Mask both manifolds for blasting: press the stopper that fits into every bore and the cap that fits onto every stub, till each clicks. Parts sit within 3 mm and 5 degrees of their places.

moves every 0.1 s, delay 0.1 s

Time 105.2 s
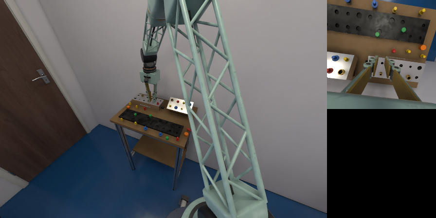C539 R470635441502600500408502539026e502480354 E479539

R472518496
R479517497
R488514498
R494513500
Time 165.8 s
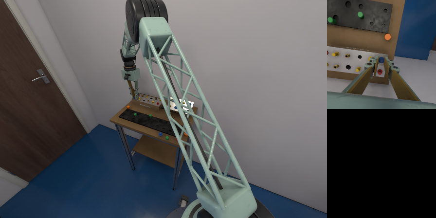C539 R434640466501600499408501539021e482506371 E479539

R501485499
R505484490
R511489481
R517493472
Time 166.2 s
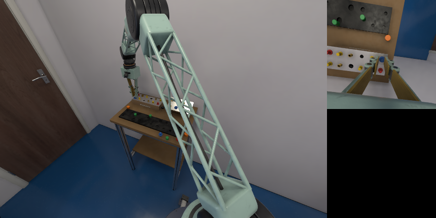C539 R436635463501600500408501539021e485499367 E479539

R520498468
R521500466
R521500465498500499505
R522499465
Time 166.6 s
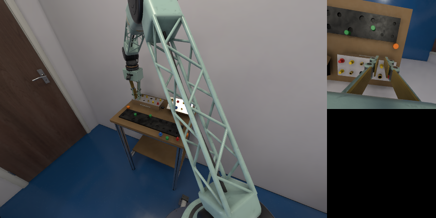C539 R445634449501600501408500539021e491487357 E479539

R522499465
R522499464
R521499464498501499497
R521499465
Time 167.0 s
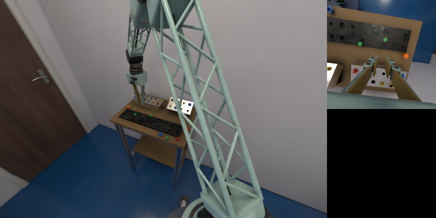C539 R454634433501600500408501539026e497477348 E479539

R522498466
R521498466
R521499466
R521500466
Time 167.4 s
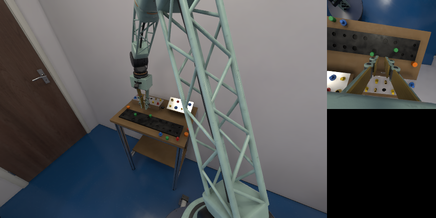C539 R464634418501600500408501539023e502469338 E479539

R521501466
R521503465
R521506465
R520507465
